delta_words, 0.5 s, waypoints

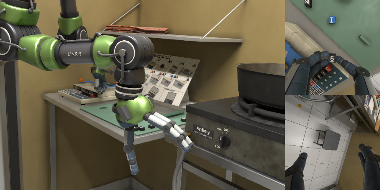R 48 273 625, 53 81 -25, 73 -59 -35, 126, tips 0 -75 146, 12 74 147, -12 74 147. L -209 341 1612, 8 97 25, -25 26 -93, 15, tips 0 16 145, 12 -17 146, -12 -17 146. Base. Camera 423, 1 21 98, 100 -5 0

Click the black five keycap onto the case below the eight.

R right 1 tipaway 0t500500500i500500500m500500500 L left 102 up 2 away 52 tipnear 8 ccw 48 tipright 1 close 14t500493498i500505498m500504499 B500500500
